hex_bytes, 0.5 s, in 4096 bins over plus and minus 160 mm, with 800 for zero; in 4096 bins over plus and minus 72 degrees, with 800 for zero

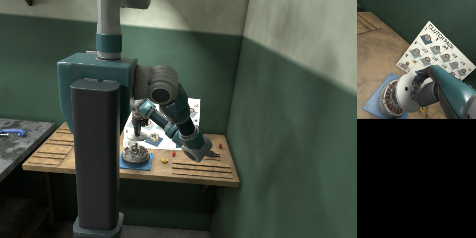R -153 600 1240, 1 100 0, 0 0 100, 15, tips 14 33 124, 23 61 125, 7 64 125, -10 43 56, -22 42 51. Base. Camera 757, 3 38 92, 100 -9 0

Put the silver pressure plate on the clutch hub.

83F7F0908800800800FFF8008008008008008008008008008008008008008008008007FC800
